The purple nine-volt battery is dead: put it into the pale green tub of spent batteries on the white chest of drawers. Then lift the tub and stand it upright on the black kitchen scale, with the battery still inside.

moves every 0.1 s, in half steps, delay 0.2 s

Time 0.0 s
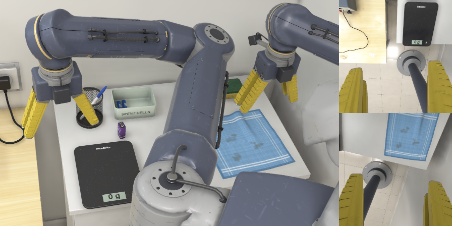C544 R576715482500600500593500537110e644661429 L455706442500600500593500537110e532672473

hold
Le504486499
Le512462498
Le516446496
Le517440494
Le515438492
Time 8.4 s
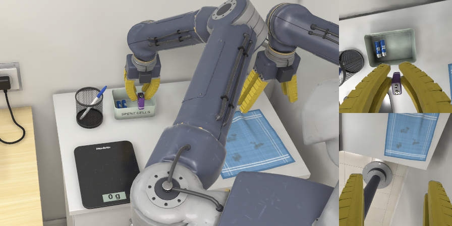C544 R576715482500600500593500537110e644660429 L496760537497599517599500514015e542658470

L493500521
hold
hold
hold
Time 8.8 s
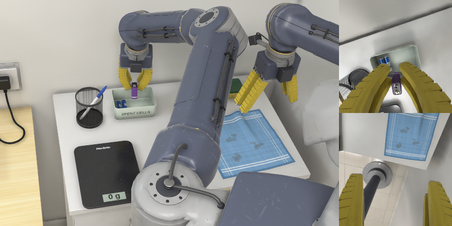C544 R576715482500600500593500537110e644661429 L493761544499598517600500505015e537661472

L502524500500502500500e502526500
L504548501e504552501
L504560503e500558500
L504554503
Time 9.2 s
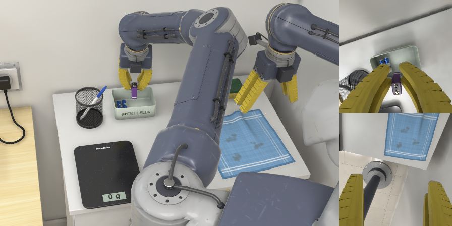C544 R576715481500600500593500537110e644661429 L493764544499599517600500504015e537666472

L502548500
L500538500
L498520500
hold
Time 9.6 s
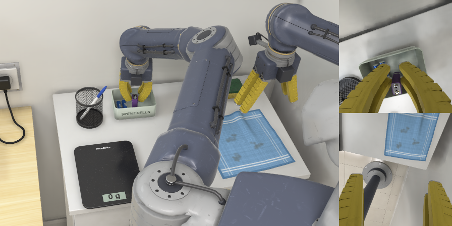C544 R575715482500600500593500537110e644660429 L494776544499598517600500504015e536675472

L500500500
hold
L500500500500500498514
hold
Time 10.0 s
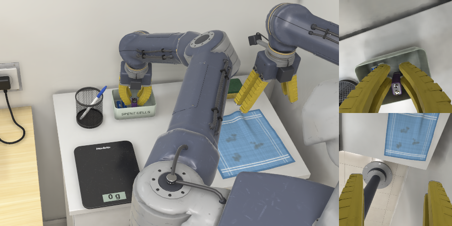C544 R576715482500600500593500537110e644661429 L493777544499598518600500504015e536676472

L500500500500500500500
hold
hold
hold
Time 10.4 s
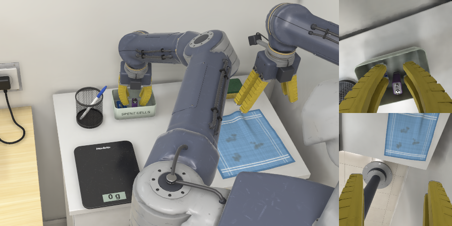C544 R576715482500600500593500537110e644661429 L494777544500598518600500504030e535676472

L500472500
L500448502500502500540
L500446502496514501540
L498464498490528501540
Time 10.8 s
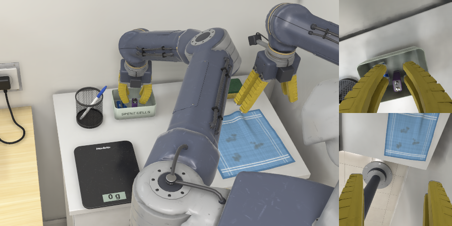C544 R576715482500600500593500537110e644661429 L493772545500598518600500503030e537672472

L498480498488534502540
L500492498488536502540e472494506
L500500498488536502540
L500502498488536504538
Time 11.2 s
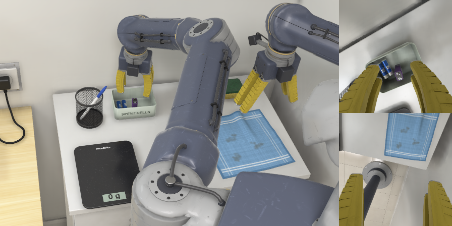C544 R576715481500600500593500537110e644661429 L493766544502599510598500480072e533668473

L498502496488536504500e490520501
L499500496490536503500e494522501
L498500498491536505500
L500500498491538507500
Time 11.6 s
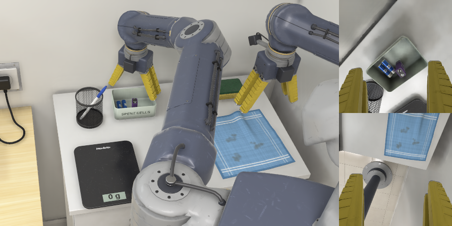C544 R575715482500600500593500537110e644661429 L493766544501600502589500454110e529672473

L500500498491536507500
L498500498491536507500
L498500498491536507500
L498500500493536509500
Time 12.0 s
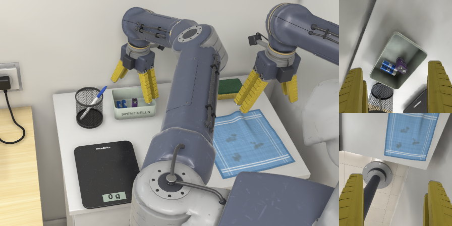C544 R576715482500600500593500537110e644660429 L493766543495600495572500431110e528674474

L498498500493536509500
L498498500493536509500
L498500500495536511500
L500500500495536511500
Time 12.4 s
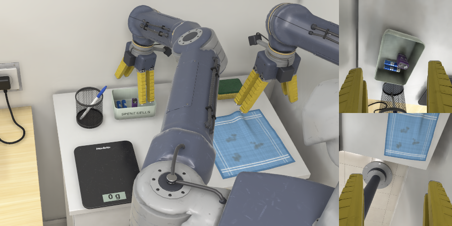C544 R575715482500600500593500537110e644660429 L492766543487599492551500414110e529676473

L500500500495534511500
L496500501497528510500e518492498
L498500500499522506500
L500498500499516504500
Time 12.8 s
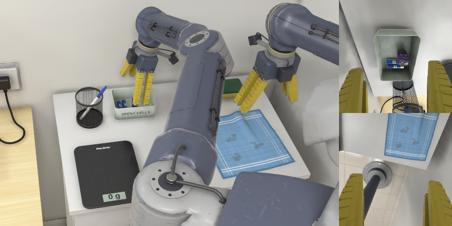C544 R576715482500600500593500537110e644660429 L492766543477597493528500404110e533676473

hold
hold
hold
hold
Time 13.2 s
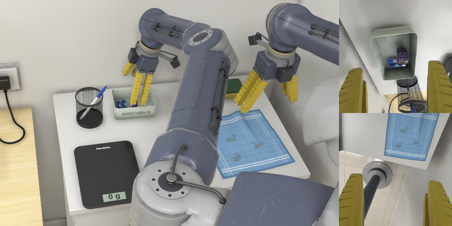C544 R575715482500600500593500537110e644660429 L492766543475597494521500402110e534675472

L500524500
L502546498
L500558498
L500556500
L500550500
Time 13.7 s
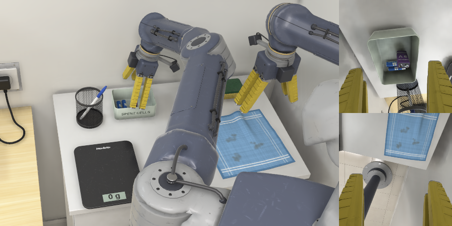C544 R575715482500600500593500537110e644660429 L492773543475597494521499402110e532682472

L502538500
L502520500
hold
hold
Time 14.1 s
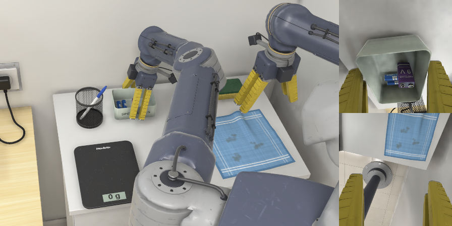C544 R576715482500600500593500537110e644661429 L492782543475597494521500402110e530689471

L500500500502500500460
L500500500500500500460
L500500500500500500460
hold
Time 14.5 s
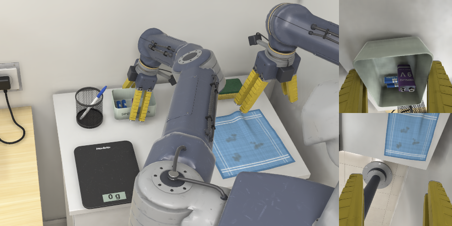C544 R575715482500600500593500537110e644661429 L492782543475597495521500402110e530689471

hold
L500500500500500500460
L500500500500500500490
L500500500500500500490
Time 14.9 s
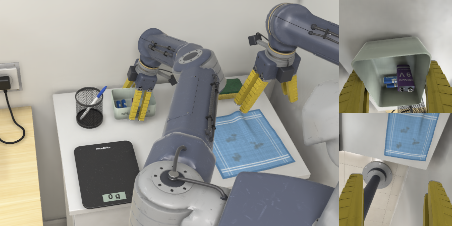C544 R576715482500600500593500537110e644660429 L492782543475597495521500402094e530689471

L500500500500500500490
L500500500500500502490
L500500500500500502490
L500500500500500500490
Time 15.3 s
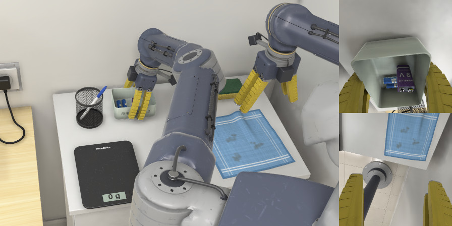C544 R575715482500600500593500537110e644660429 L492782543475597495521500402089e530688471

L500500500500500500490
L500500500
hold
hold
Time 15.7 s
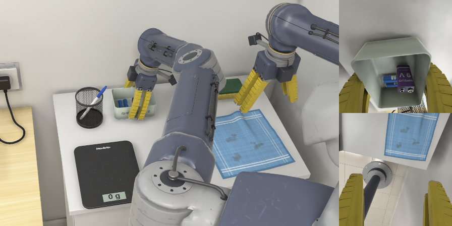C544 R575715482500600500593500537110e644660429 L492782543475597495521500402087e530689471

hold
hold
hold
Le505514495
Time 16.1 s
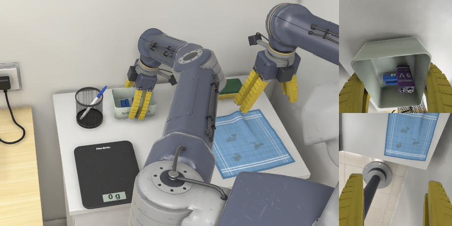C544 R576715482500600500593500537110e644660429 L492782543475597495521500402087e530689471

Le511526493
Le511528491
Le509530491
Le511538489
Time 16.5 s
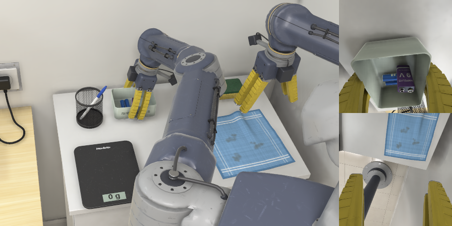C544 R576715482500600500593500537110e644660429 L492782543475597495521500402087e532692470

Le512550484
Le506540487
Le501532490
Le498540488
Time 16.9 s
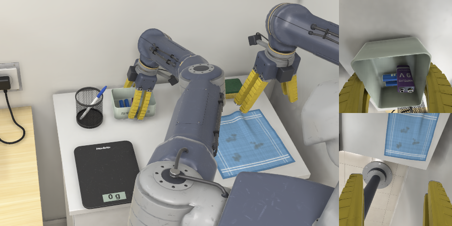C544 R576715482500600500593500537110e644660429 L492782543475597495521500402087e533698469

Le496536488
Le493536489
Le493532489
Le489536489
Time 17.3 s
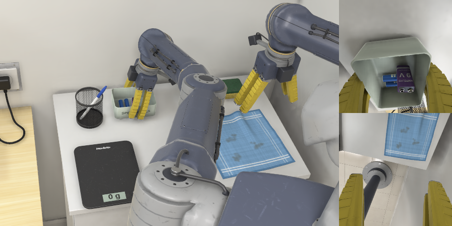C544 R576715482500600500593500537110e644660429 L492782543475597495521500402087e533705466

Le487534490
Le485528492
Le483528492
Le481526492
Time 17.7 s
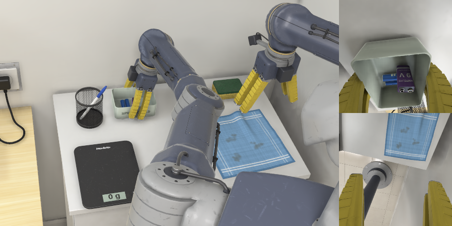C544 R576715482500600500593500537110e644660429 L492782543475597495521500402087e530712464

Le479524493
Le477524493
Le475522493
L498496498e479520493
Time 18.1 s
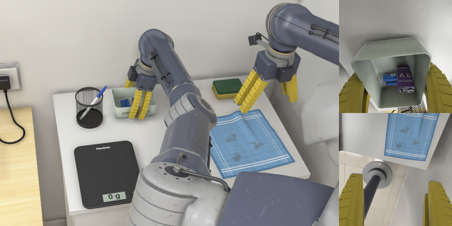C544 R576715482500600500593500537110e644661429 L492782543475597495521500402087e526717462

L499478494e501512494
L499458490
L499446480
L502442467498498500500
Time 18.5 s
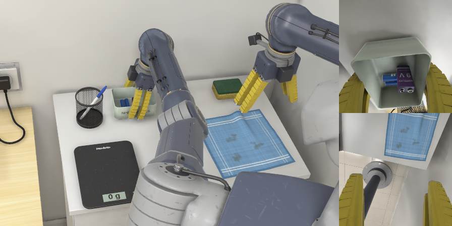C544 R575715482500600500593500537110e644661429 L492779542475597495521501402087e526721460

L507448445
L514460424
L517482409496498502500
L514496401
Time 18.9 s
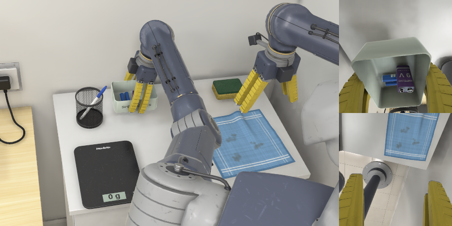C544 R576715482500600500593500537110e644661429 L493768533476597496521502402087e538727454

L503504399494496501500
L491506398496496501500e548534448
L477506402e534532453
L466506406496498502500
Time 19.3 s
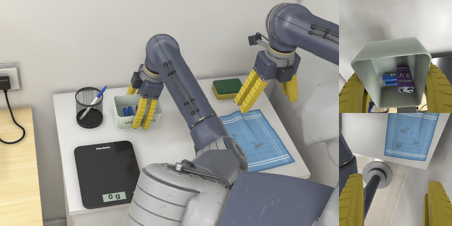C544 R576715482500600500593500537110e644661429 L495766512476597496523501403087e552735442

L456506411496496501500
L451508416496496501500
L450510426
L454510437
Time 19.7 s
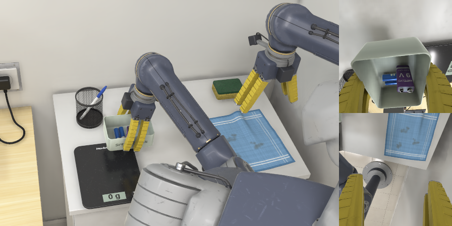C544 R576715482500600500593500537110e644661429 L488768492476597495524501403087e556741434

L462508454
L472504469498498500500
L486502486
L496500497
